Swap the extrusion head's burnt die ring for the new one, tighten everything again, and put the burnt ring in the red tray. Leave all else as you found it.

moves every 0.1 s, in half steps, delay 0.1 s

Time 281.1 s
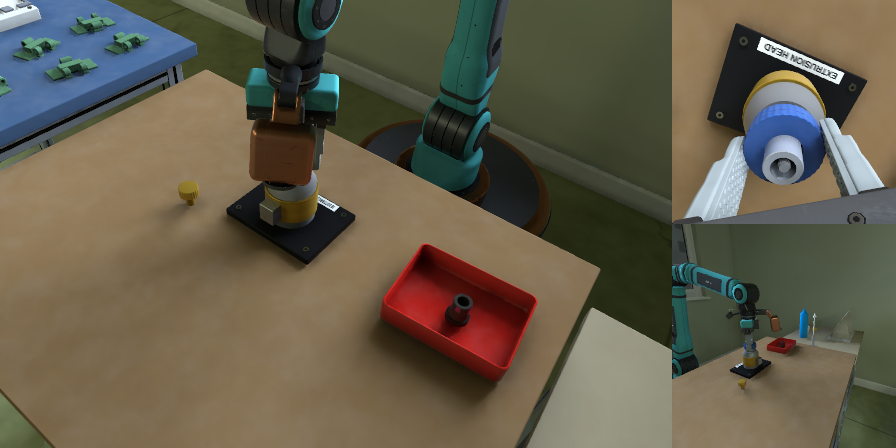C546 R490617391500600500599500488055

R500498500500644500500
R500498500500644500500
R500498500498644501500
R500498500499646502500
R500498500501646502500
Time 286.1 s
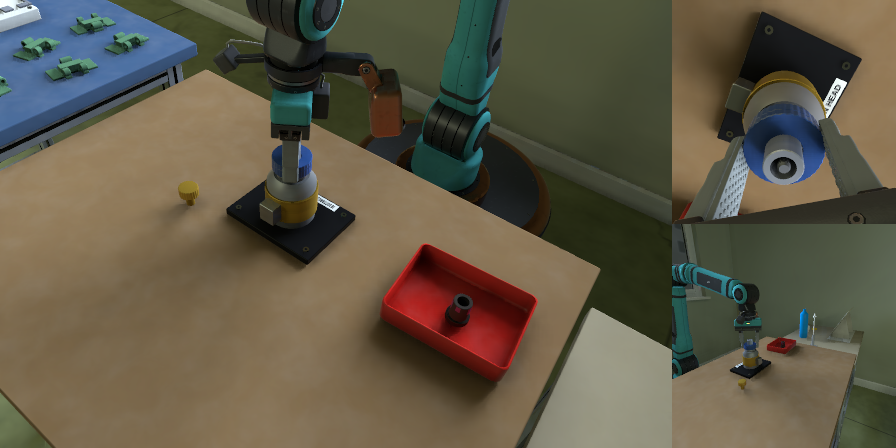C546 R490617391499600500508500600054

R501496502500646500500
R501496502500644500500
R501496502498644501500
R501496502498644501500
R501498502498646501500
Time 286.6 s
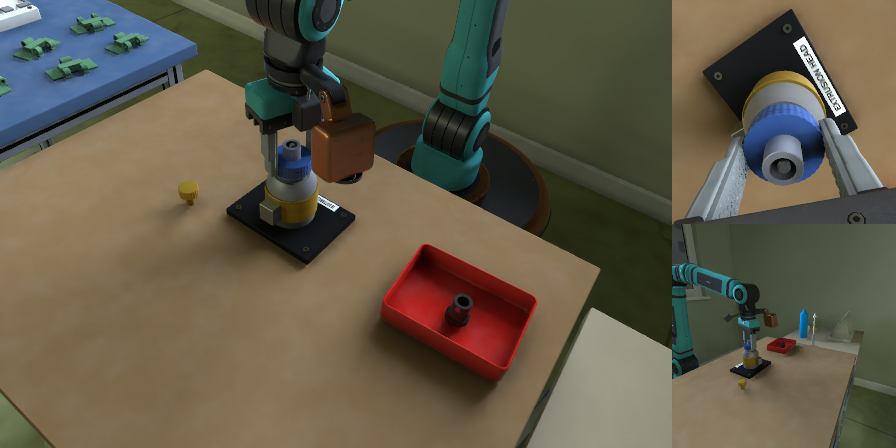C546 R490617391500600501588500547054

R501498502498646501500
R501498502498646501500
R501498502500644500500
R501496502500644500500
R500496500500644500500
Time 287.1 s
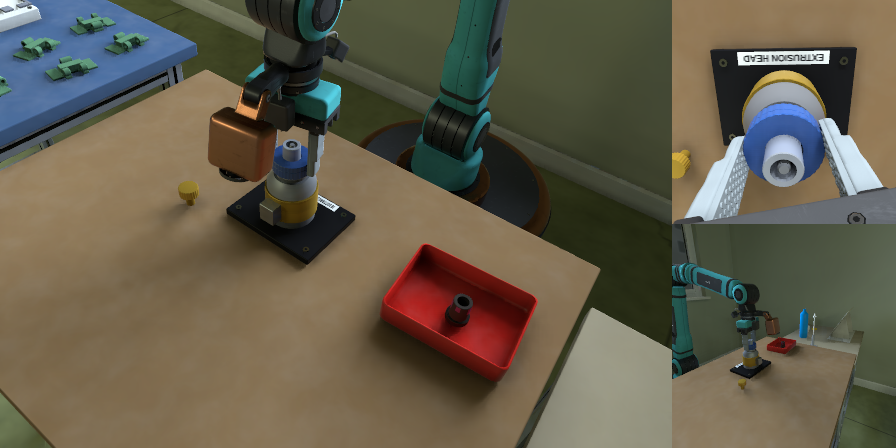C546 R490617391500600500586500450054

R500496500501646502500
R501496502501646502500
R501496502501646502500
R501496502501646502500
R501496502501644502500
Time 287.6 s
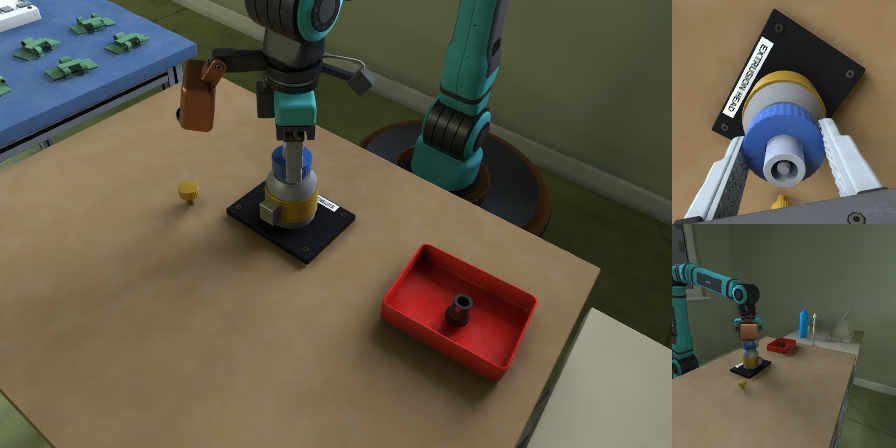C546 R490617391500600500503500400054

R501496502500644500500
R501496502500644500500
R501496502500646500500
R501496502500646500500
R501496502500646500500
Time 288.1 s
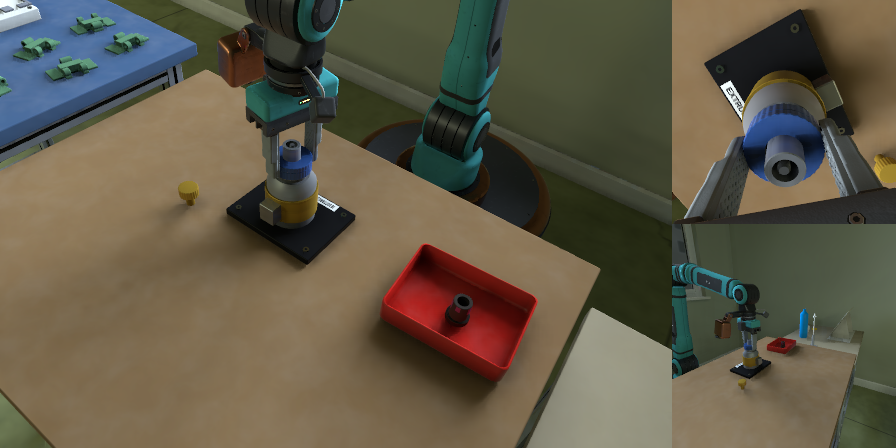C546 R490617391500600500417500445054

R501496502500648500500
R501498502499640502500
R500498500500596500490
R500498500500554500490
R500498500500522500490
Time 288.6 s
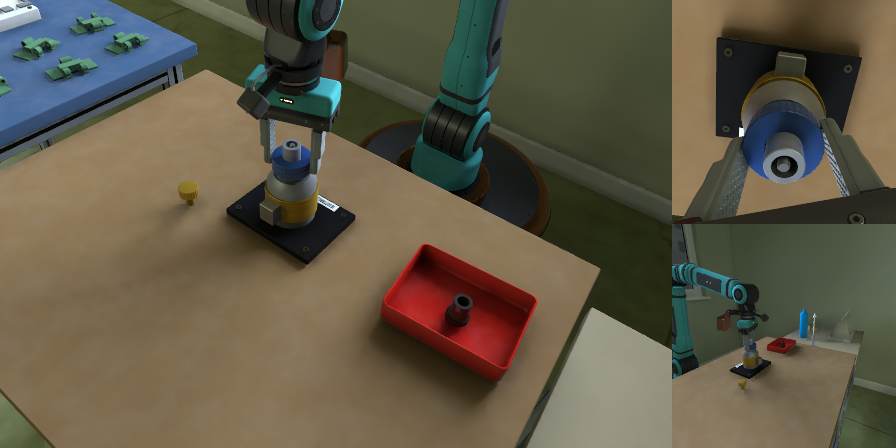C546 R490617391500600500407500537055

R501498502500508500490
R501498502
hold
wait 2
R501498502500502500514
R501498502500502500513
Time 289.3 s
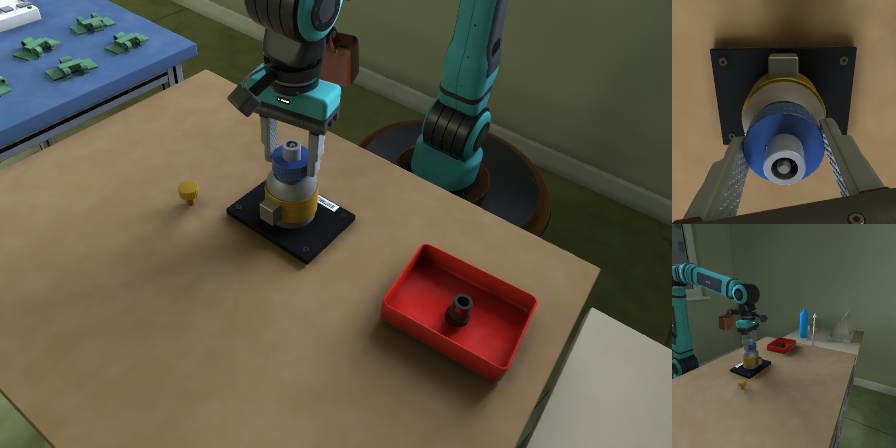C546 R490617391500600500409500541055

hold
hold
hold
R501488502
R501472502500498500500
R502452501500478500500
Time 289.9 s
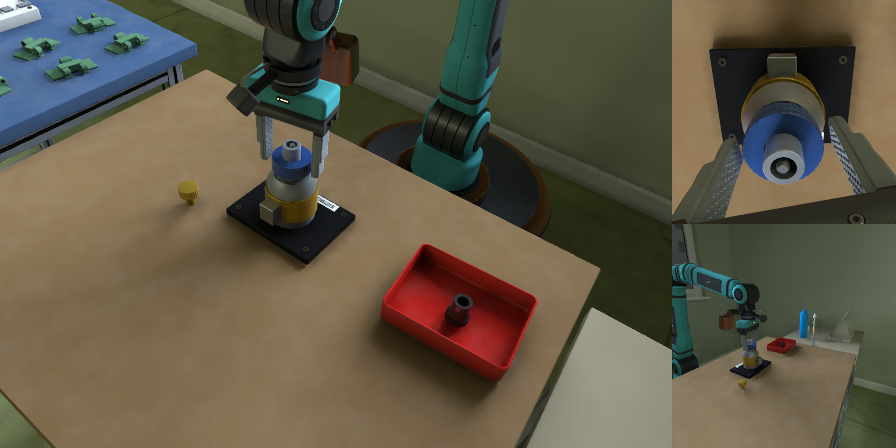C546 R490617391500600500409500542068

R502436501501452502500
R486428502497422505500
R460430505494402508500
R429444506488392518500
R406466506483390530485
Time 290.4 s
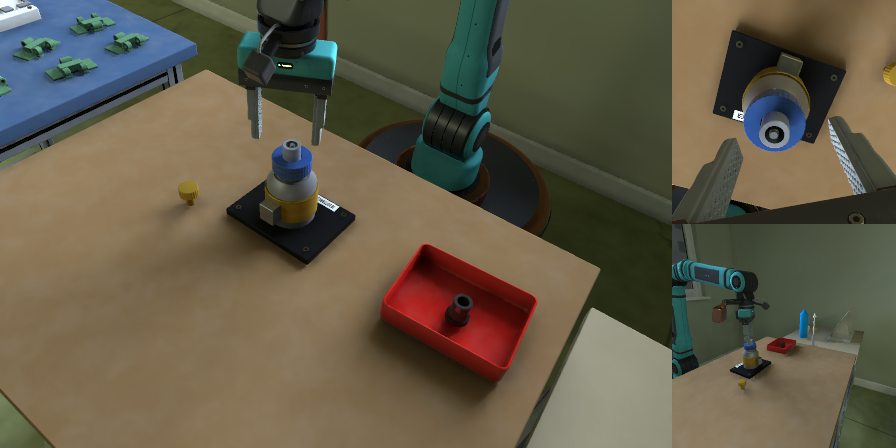C546 R487605391498600498400498500068

R391490506482390538500
R388508507483390544500
R390526508494390543500
R395540511505390540500
R408556512516390535500
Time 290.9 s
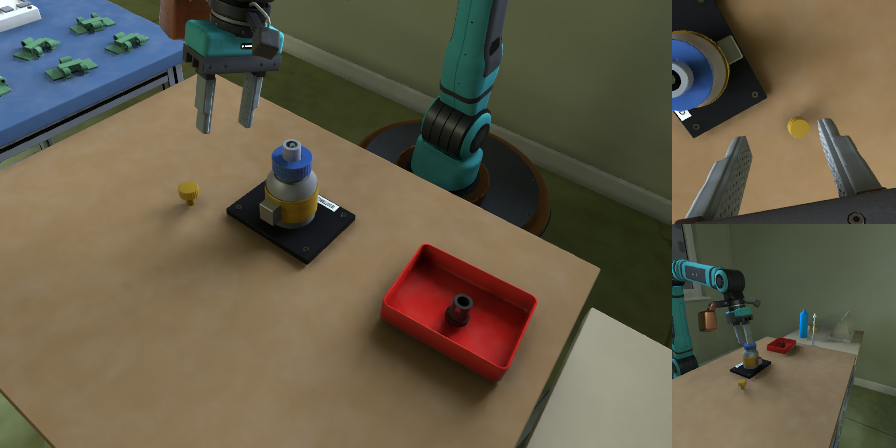C546 R465604392482596481432474432053

R420568512525388528500
R441578513530386518500
R458580512538382508500
R476578511541380497500
R487570512542378486500
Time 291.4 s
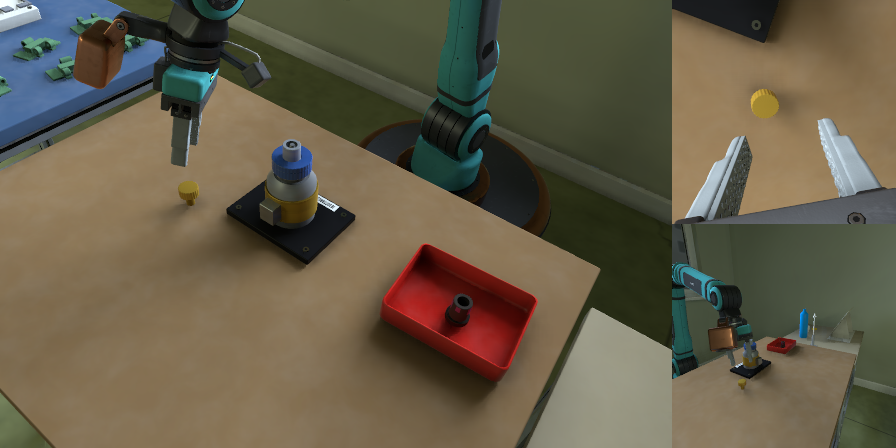C546 R451620394485598486515488402053

R496560509536390481500
R500548506528412482500
R502532506517442487500
R503516503
hold
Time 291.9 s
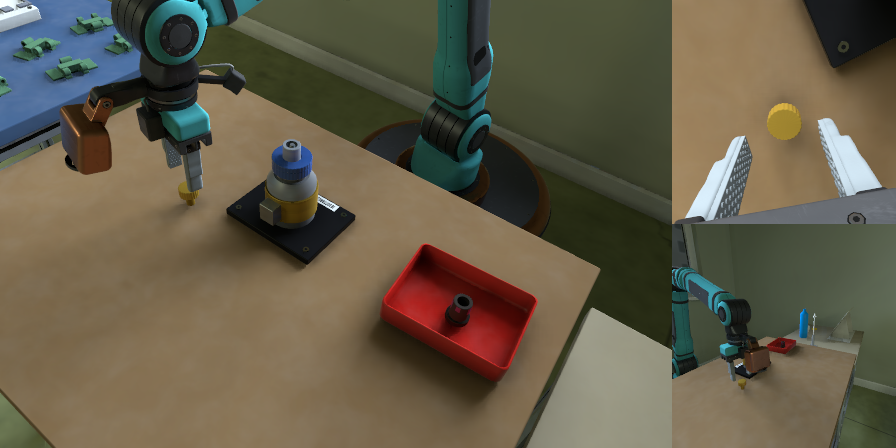C546 R450630396499600500565501424053

hold
hold
R502520499
R504540499500498500500
R504548499
R502540499
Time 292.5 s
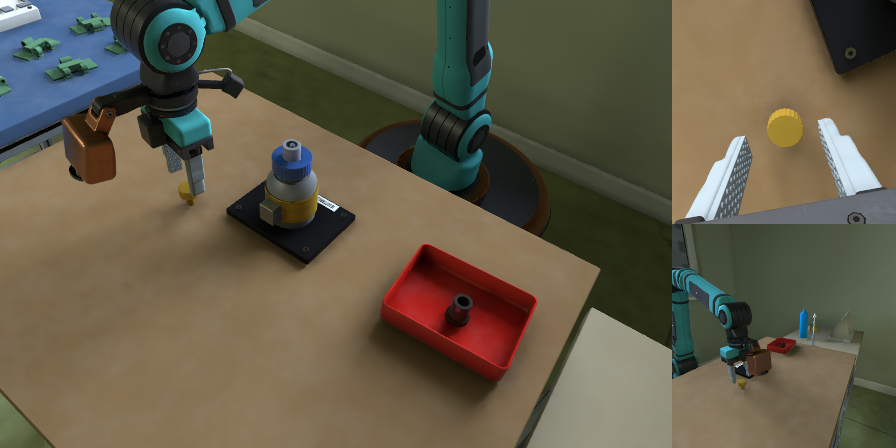C546 R450633396500600500567500425053

R502524501
R501514502
R502506501
hold
hold
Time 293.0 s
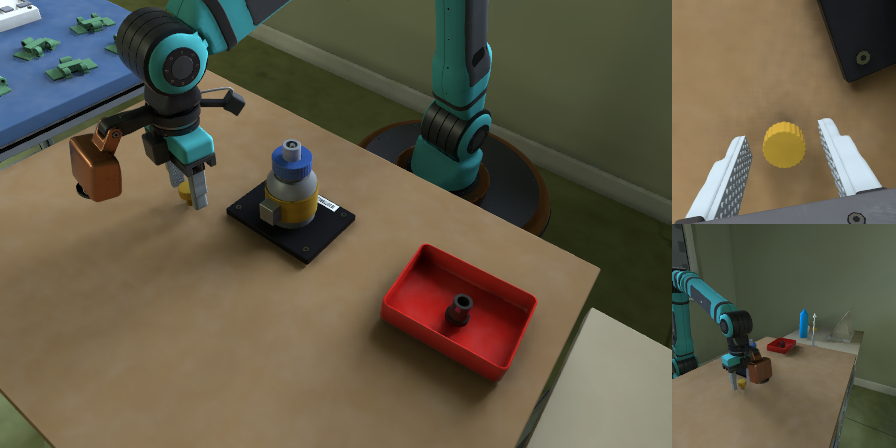C546 R451639396500600500567500426053

R502498501500500500460
R502498501500500500460
R501498502500500500460
R500498500498500501470
hold
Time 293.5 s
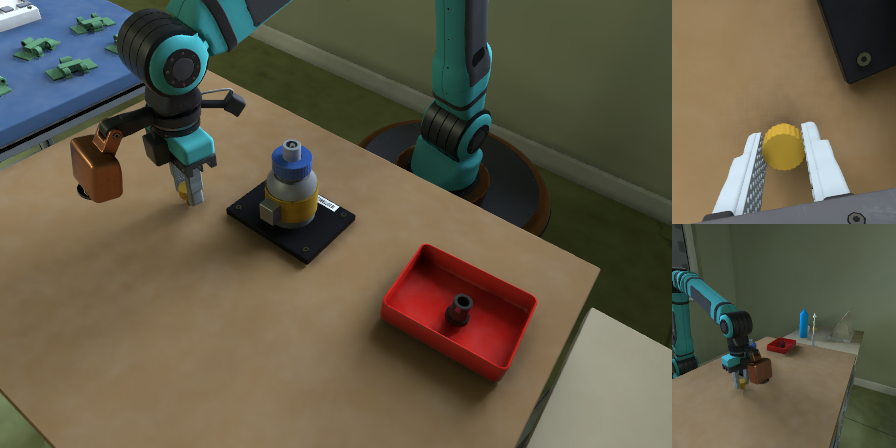C546 R451639396500600501567500426028

hold
hold
R502482501500496500500
R504466501501488502500
R504444501499464504500
R506428500496436507500
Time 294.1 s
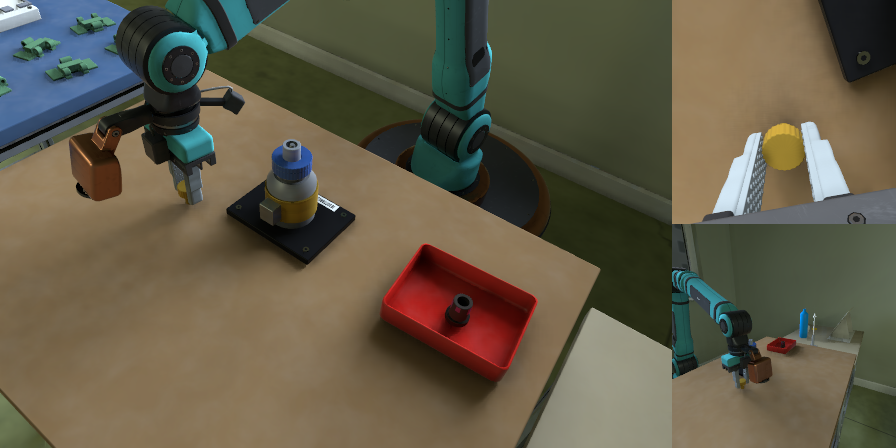C546 R450638396500600500569500427028

R510412497494408514500
R517402495491392519500
R529394492491382527500
R541392490492378531500
R556398490497376532500
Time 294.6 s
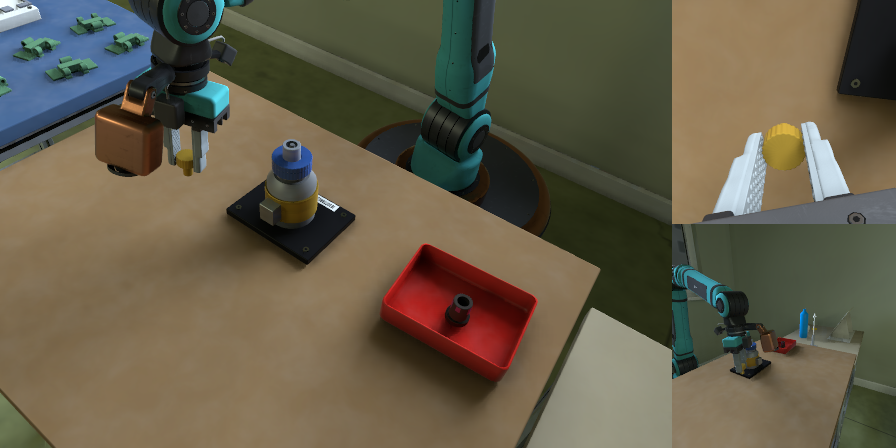C546 R453619395490599492599509487028

R568406489502374529500
R578416488509372524500
R585426490515372523500
R589440491520372519500
R591454491523372514500
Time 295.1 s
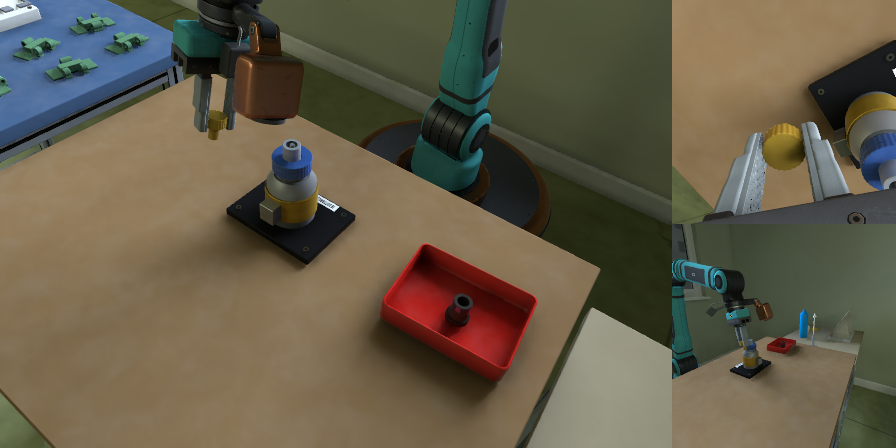C546 R467602392483597482569525568028

R587470492527372509500
R584484495532372501500
R576496497532372497500
R566506500533374491500
R552516500528384490500
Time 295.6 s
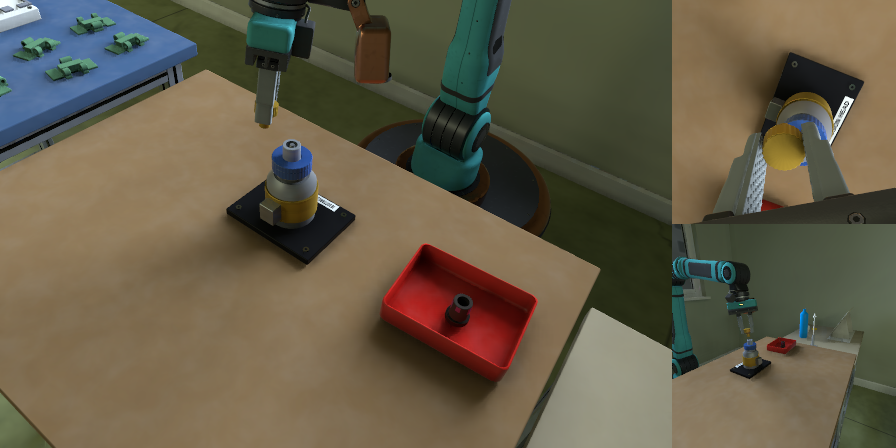C546 R482597391490599488496511599028

R537524500522398490500
R521526502514428492500
R511522503507458496500
R505512503504482499500
hold
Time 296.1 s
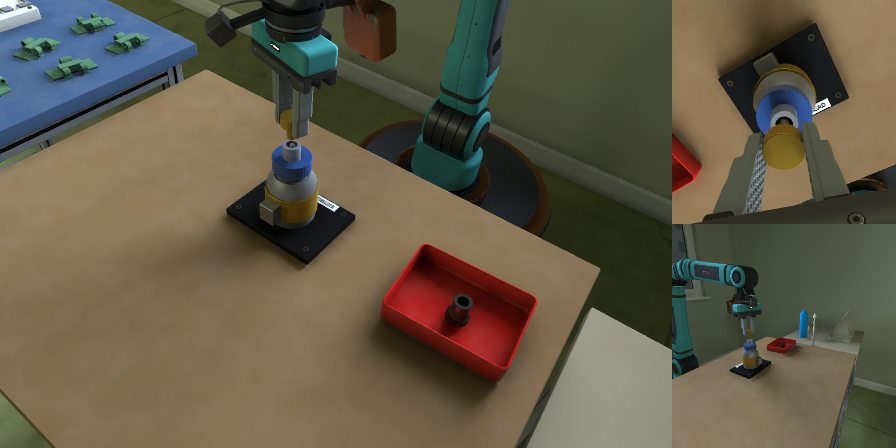C546 R490602391500600499437500578028

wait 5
R501498502
hold
R501498504
hold
hold
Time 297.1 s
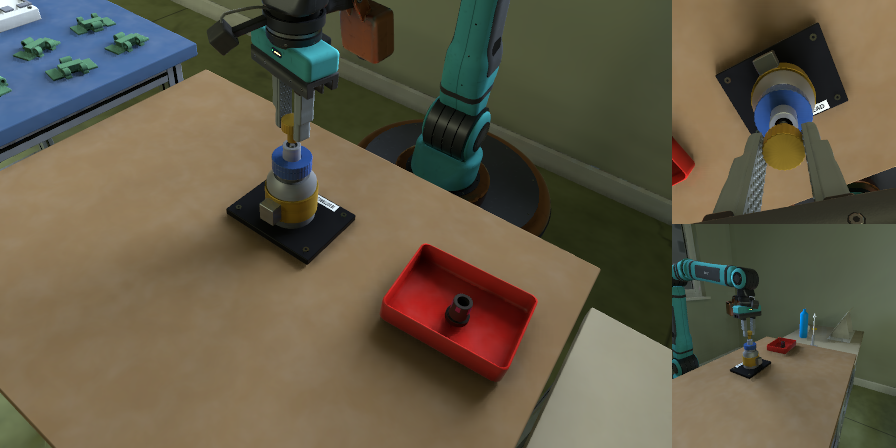C546 R490603391500600500435500576028

R501498502
R500502500
R498506501
R501508502
R501508502
R502508501
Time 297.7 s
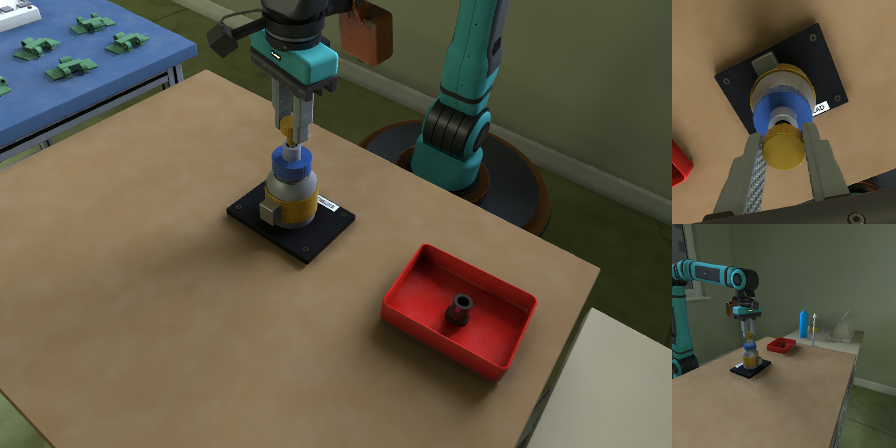C546 R490604391500600500435500576028

R501508502500498500500
R501510502
R501508502
hold
hold
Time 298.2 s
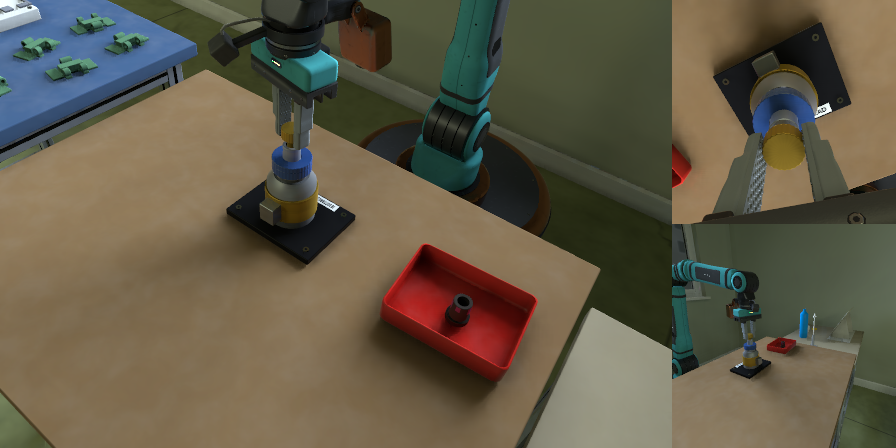C546 R490606391500600500434500575028

R499500502500544500500
R499500504500588500500
R499500504500624500500
R499500504500636500500
R501500504500640500500
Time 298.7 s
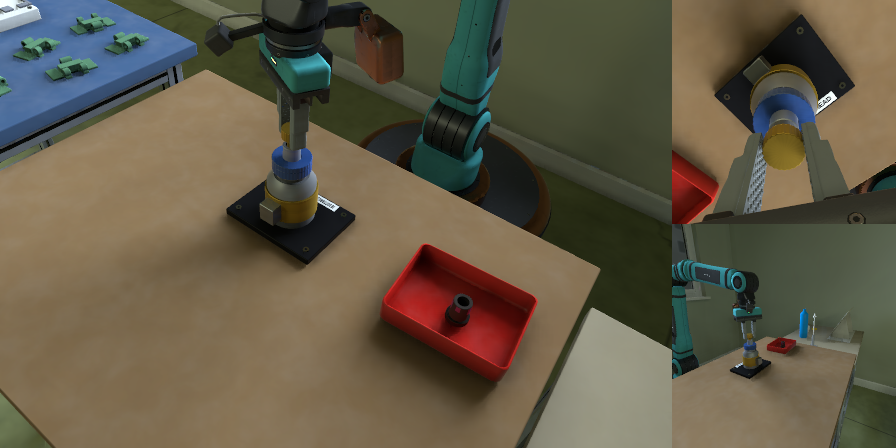C546 R490606391500600500465500594028

R501500504500640500500
R501500504500640500500
R501500504500640500500
R501500504500640500500
R501500504500640500500
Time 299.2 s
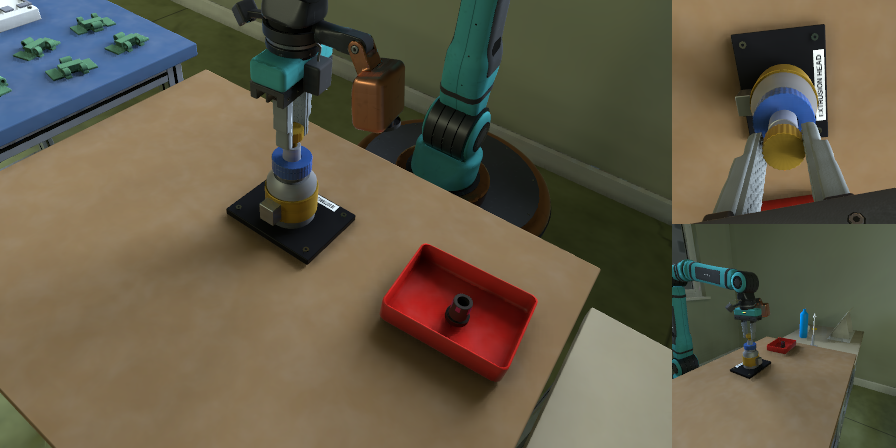C546 R490606391500600500558500582028

R501500504500642500500
R501500504500642500500
R501500502500642500500
R501500502500640500500
R501500502500640500500
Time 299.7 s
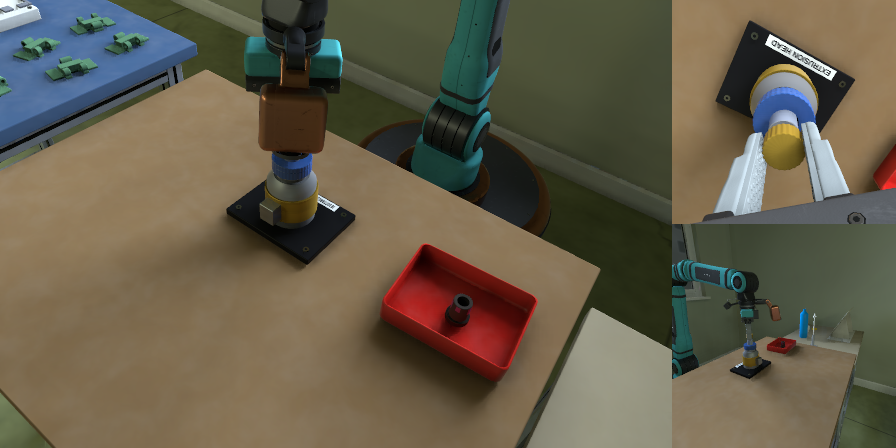C546 R490606391500600500600500498028

R501500502500640500500
R501500502500640500500
R501500502500640500500
R501500502500640500500
R501500502500640500500
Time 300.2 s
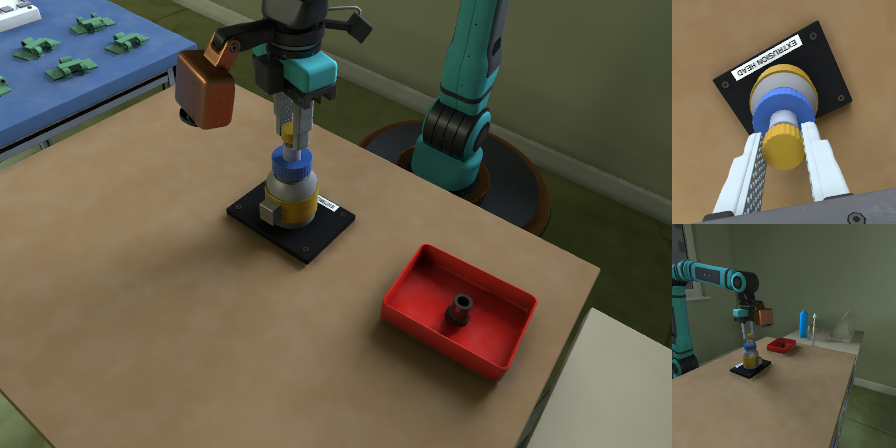C546 R490606391500600500554500416028

R501500502500642500500
R501500502500642500500
R501500502500640500500
R501500502500640500500
R499500502500640500500
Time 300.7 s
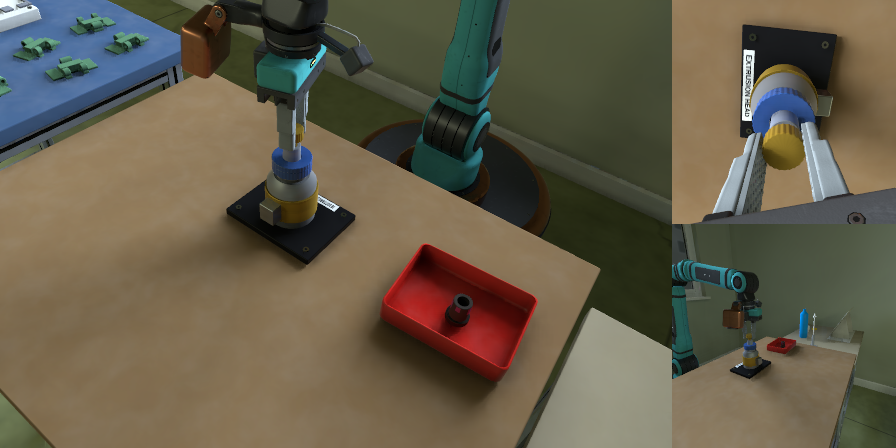C546 R490606391500600500460500408028

R499500502500640500500
R499500502500640500500
R499500502500640500500
R499500502500642500500
R499500502500634500500
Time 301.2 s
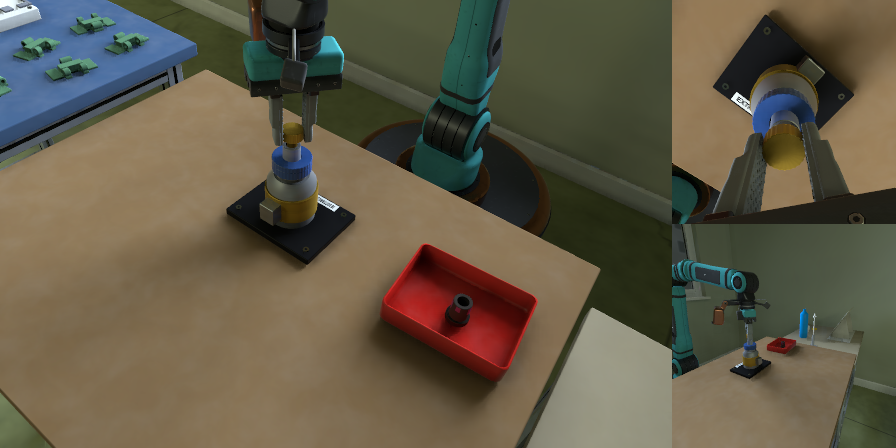C546 R490606391500600500400500491028

R499500502500598500500
hold
hold
hold
hold
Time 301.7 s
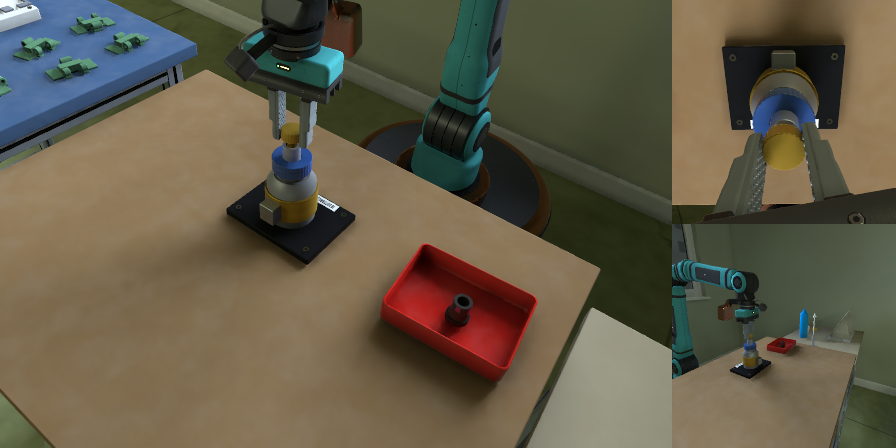C546 R490606391500600500409500542028

hold
R501496502
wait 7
R501498502500456500514
R499500502500410500510
R499500502500372500500
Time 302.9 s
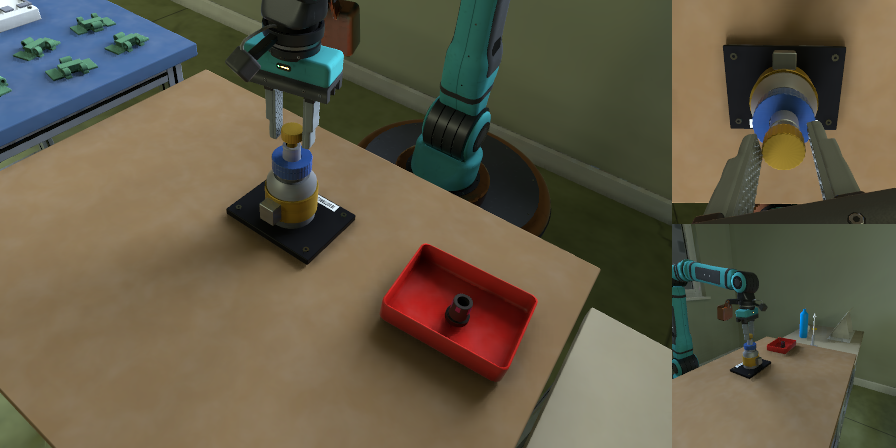C546 R490606391500600500403500525038

R501500502501360502500
R502498501501356502500
R502498501501356502500
R502496501500354500500
R501498502500354500500
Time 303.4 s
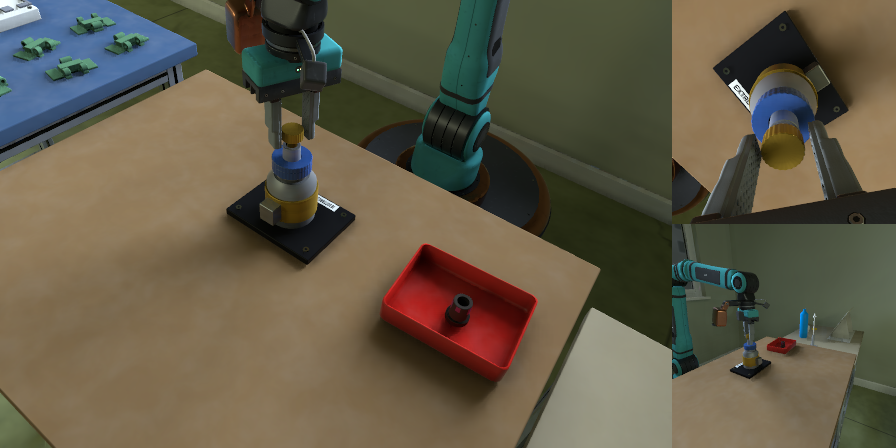C546 R490607391500600500420500440038

R501496502500354500500
R501498502498356501500
R502498501498356501500
R502498501500356500500
R502496501500354500500
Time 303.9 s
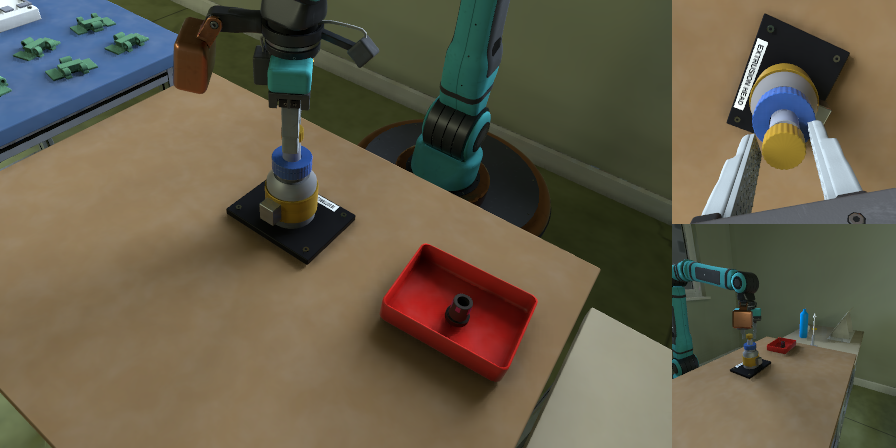C546 R490607391500600500509500400038

R501496502500354500500
R501496502500354500500
R501498502500354500500
R501498502500356500500
R501498502500356500500
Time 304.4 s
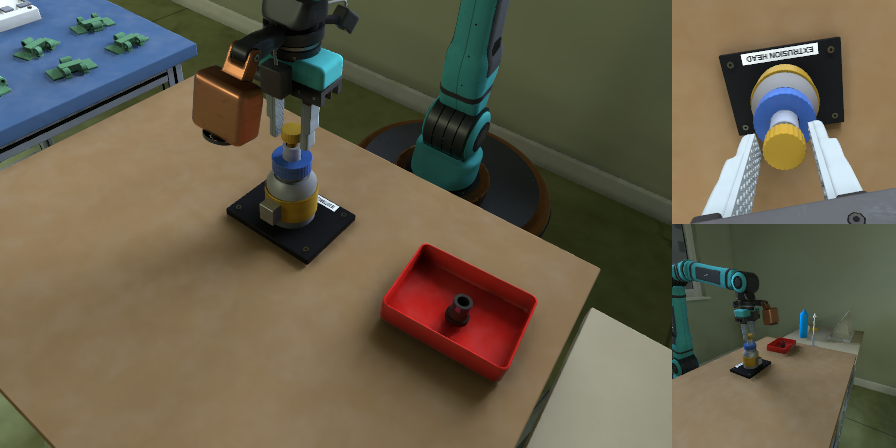C546 R490606391499600501594501465038

R501496502499356498500
R501496502499354498500
R501496502499354498500
R501498502500354500500
R502498501500356500500
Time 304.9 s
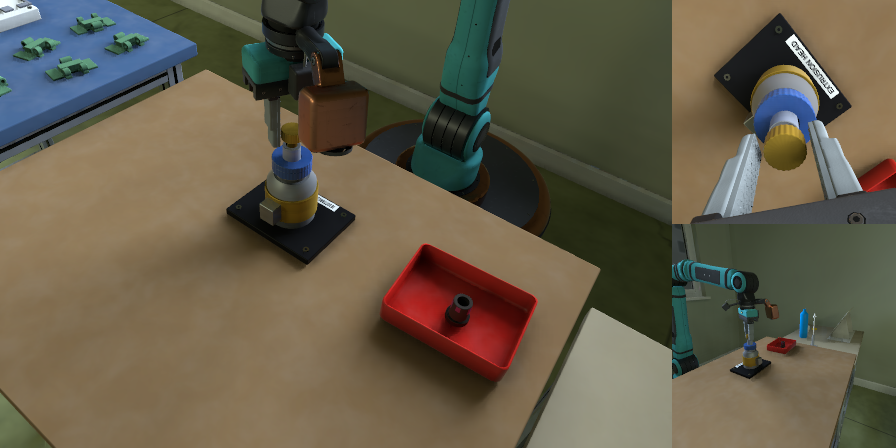C546 R490606391500600500579500561038

R502498501500356500500
R502498499500356500500
R500498500500356500462
R501498502502410499500
R501498502502498499500
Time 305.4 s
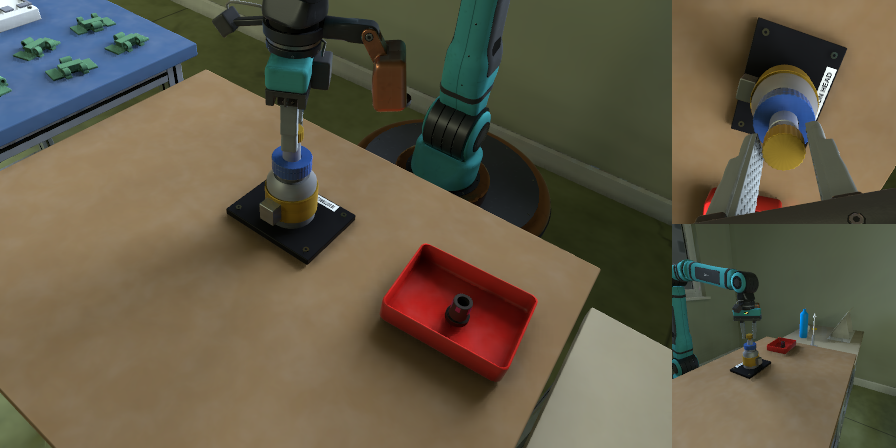C546 R490606391500600499501501600029

R501498502502580499500
R501498502500626500500
R501498502500642500500
R501496502500644500500
R501496502500644500500
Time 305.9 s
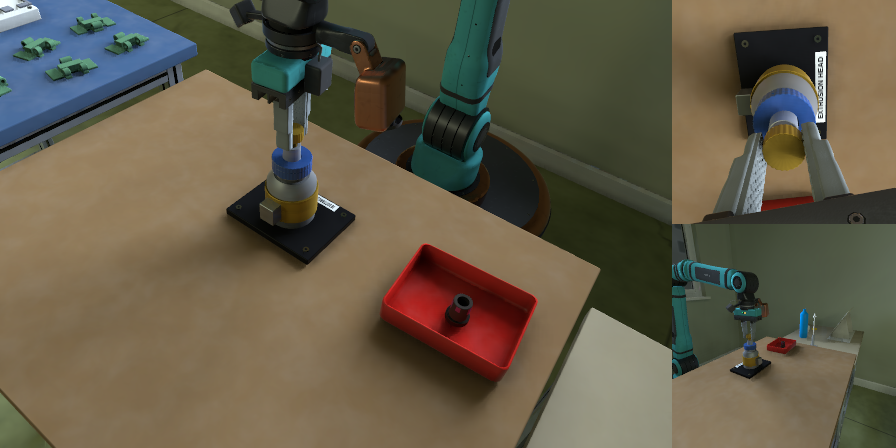C546 R490606391500600500554500584028

R501496502500644500500
R501498502500646500500
R501498502500646500500
R501498502500646500500
R501498502500646500500
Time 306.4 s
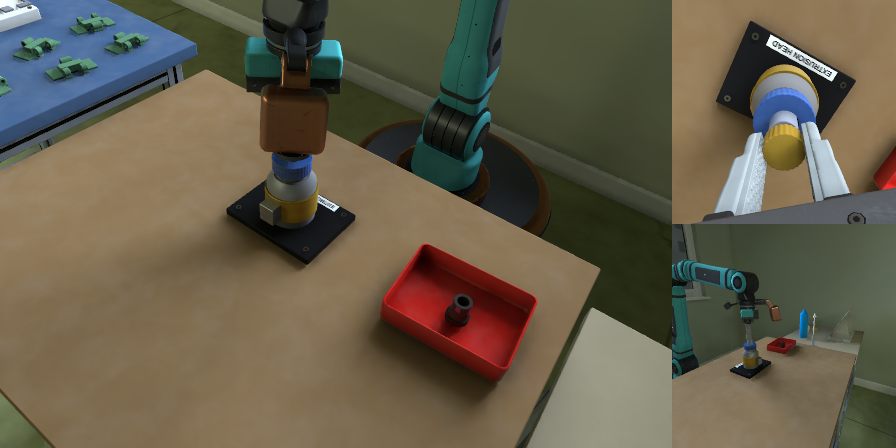C546 R490606391500600500599501488028

R501496502500646500500
R501496502498646501500
R501496502498644501500
R501496502498644501500
R501496502498644501500
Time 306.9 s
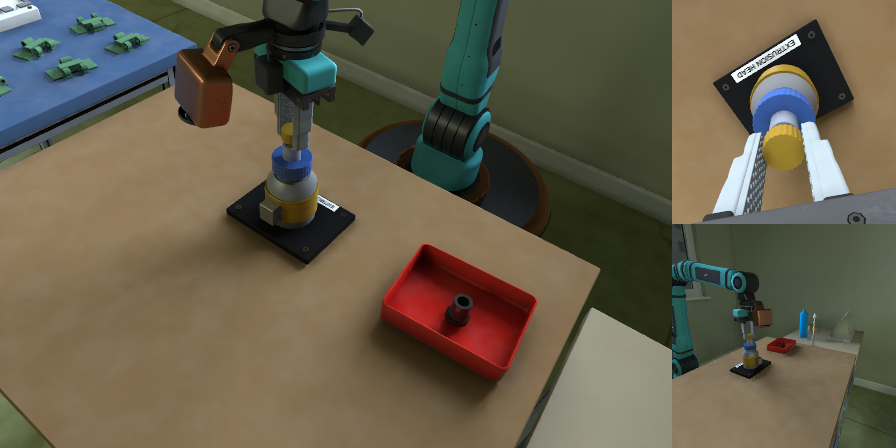C546 R490606391500600500542500409028

R501496502498646501500
R501496502498646501500
R499496502498646501500
R499496502498646501500
R499496502500646500500
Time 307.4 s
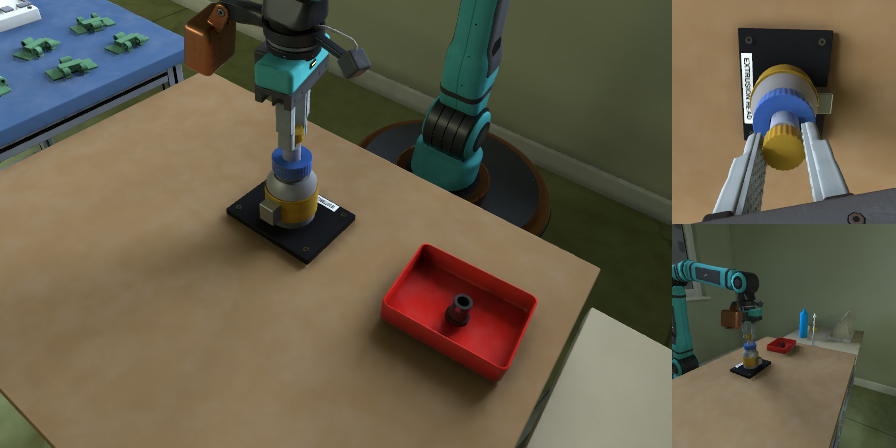C546 R490606391500600500453500412028

R499496502500644500500
R499498502500644500500
R499498502500644500500
R501496502500646500500
R501496502500632500500
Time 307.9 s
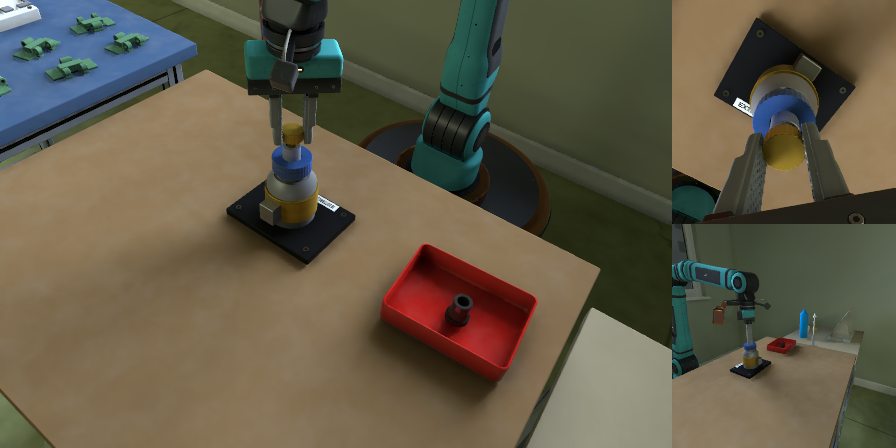C546 R490606391500600500400500493028

R501496504500592500500
hold
hold
hold
hold
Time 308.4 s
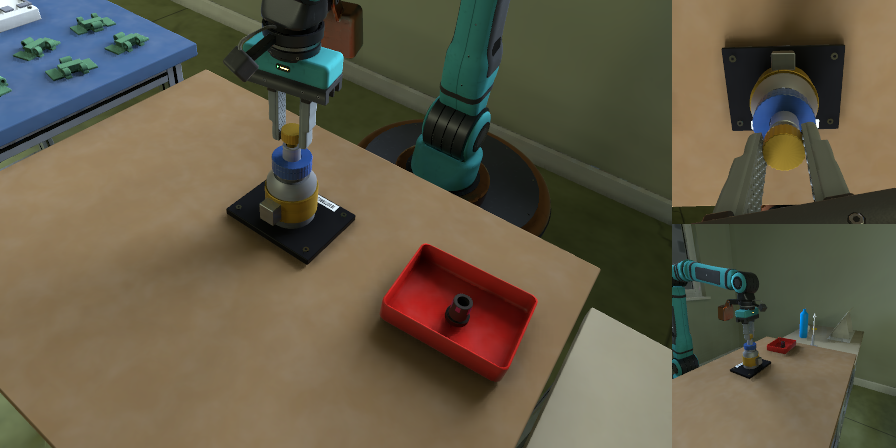C546 R490607391500600500409500542028

R501498502500500500500
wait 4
R501498502501454502514
R501496502501408502510
R501496502500372500500
R501496502500360500500
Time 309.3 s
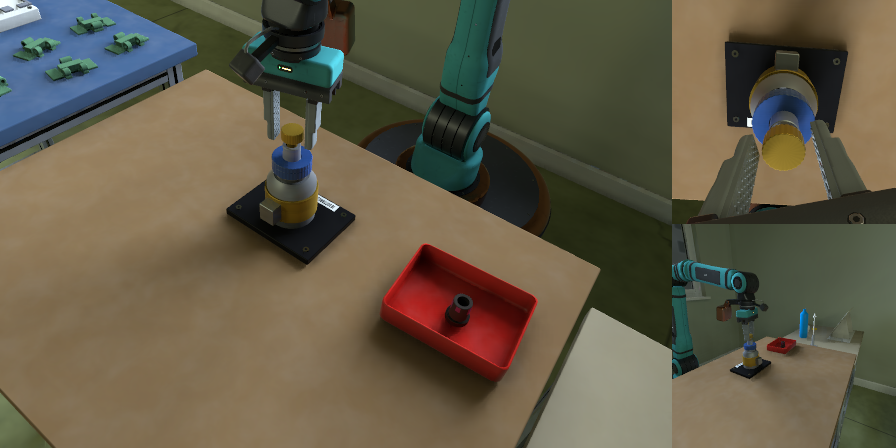C546 R490607391500600500403500525041

R501498502500356500500
R501498502500354500500
R501498504501354502500
R501498502501354502500
R502498501500356500500
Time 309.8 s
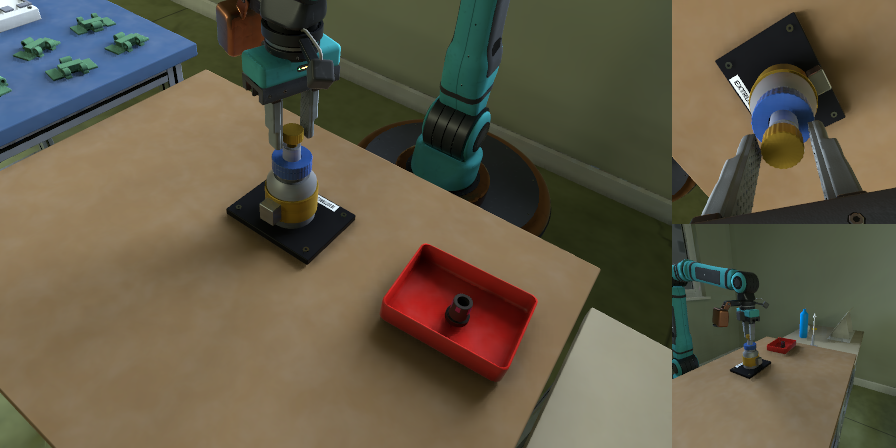C546 R490606391500600500427500432038

R502498501500356500500
R502498501500356500500
R501498502498354501500
R501498502498354501500
R501498502500354500500
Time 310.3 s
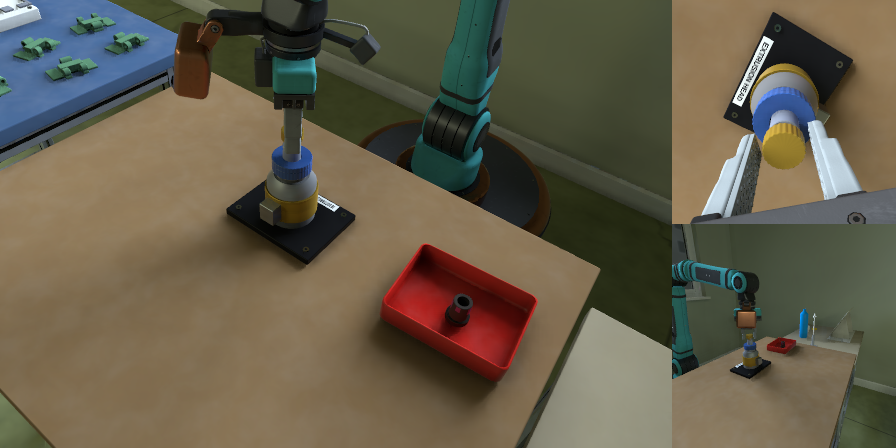C546 R490606391500600501519501402038

R501496502500356500500
R501496502500356500500
R501496502500356500500
R501498502500354500500
R501498502500354500500
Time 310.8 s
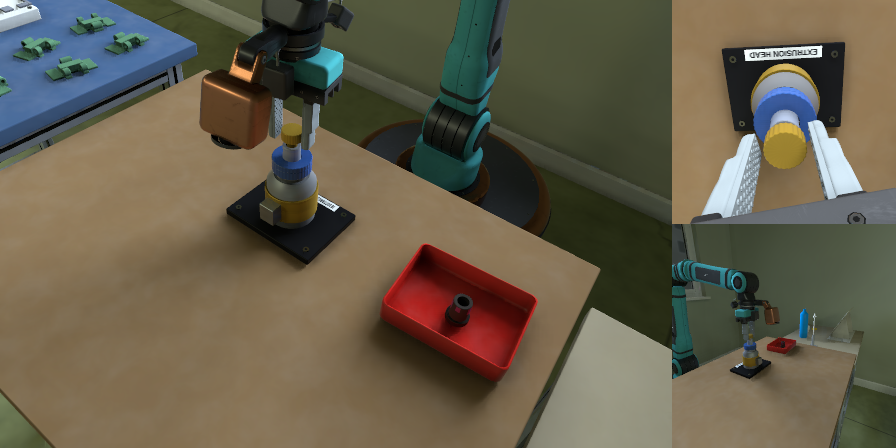C546 R490606391499600500597501474038

R501498502500354500500
R501496502500354500500
R502496501502356499500
R502498501502356499500
R501498502502356499500
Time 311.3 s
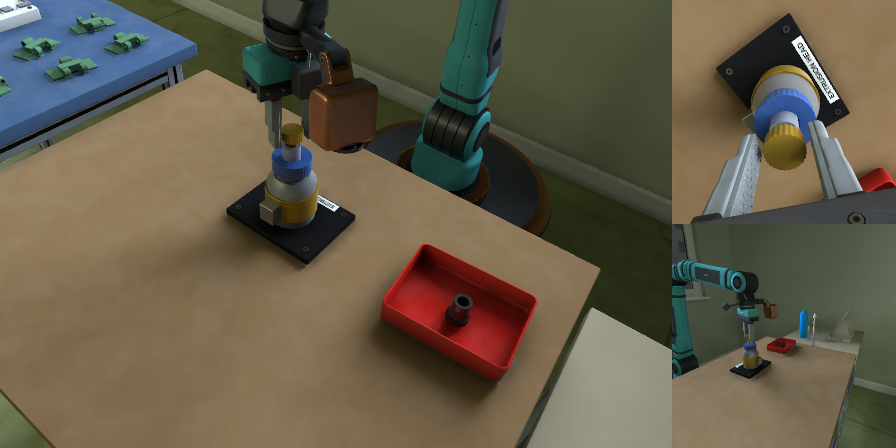C546 R490606391499600500572501569038

R501498502501354498500
R501496502502356499462
R501498502500412500500
R502498501500498500500
R501498502500580500500
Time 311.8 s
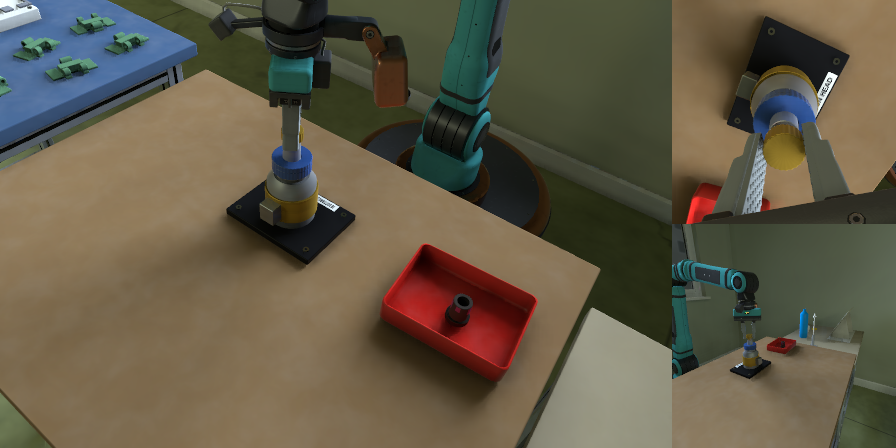C546 R490606391499600500493500600028

R501498502500626500500
R501498502500642500500
R501498502498646501500
R501498502498646501500
R500498500498646501500
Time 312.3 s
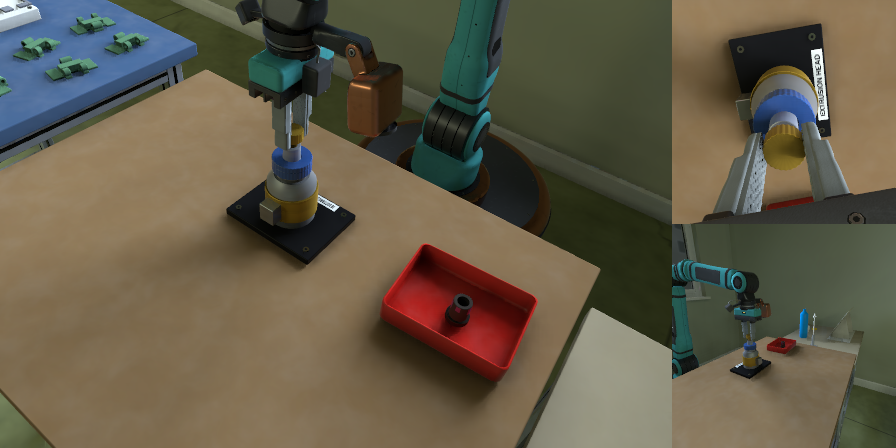C546 R490606391499600500570500571028

R500498500498646501500
R500498500498644501500
R500498500498644501500
R500498500498644501500
R500498500498646501500
